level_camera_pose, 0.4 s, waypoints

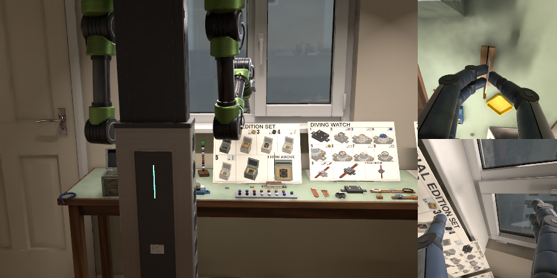R 191 245 2066, 26 36 90, 10 -93 35, 126, tips 0 -75 146, 12 74 147, -12 74 147. L -277 563 1977, 0 100 0, 7 0 100, 0, tips 0 8 145, 12 -6 147, -12 -7 146. Base. Camera 656, 0 21 98, 100 2 0
R548561767526536590510407535126t500500500i500500500m500500500 L431641744500600500507500600000t500500500i500500500m500500500 B500500500

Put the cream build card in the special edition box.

L423623736504600500465502594000t500493497i500506497m500505498
